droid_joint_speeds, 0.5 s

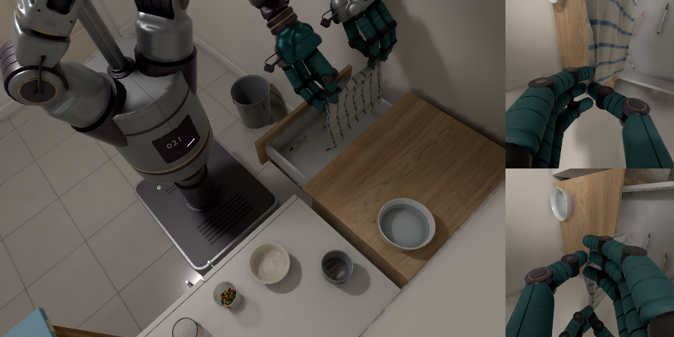R joints -73 62 -2 106 -78 46 -43, 451 409 375, 68 2 -73, -73 0 -68, 0, tips 0 -19 232, 37 -1 232, 0 9 236, -37 -2 232. L joints 124 32 70 130 49 3 -125, 452 631 379, 68 0 -73, -73 1 -68, 0, tips 0 9 230, 37 -4 232, 0 -18 237, -37 -4 232. Torso joints 179. Camera 924 -135 1220, -46 22 -86, 65 74 -15

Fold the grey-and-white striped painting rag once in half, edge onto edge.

[0.00, 0.00, 0.00, 0.00, 0.00, 0.00, 0.00, 1.00, 0.000, 0.000, 0.000, 0.000, 0.000, 0.000, 0.000, 0.000, 0.000, 0.000, 0.000, 0.000, 0.00, 0.00, 0.00, 0.00, 0.00, 0.00, 0.00, 1.00, 0.000, 0.000, 0.000, 0.000, 0.000, 0.000, 0.000, 0.000, 0.000, 0.000, 0.000, 0.000, 0.000]
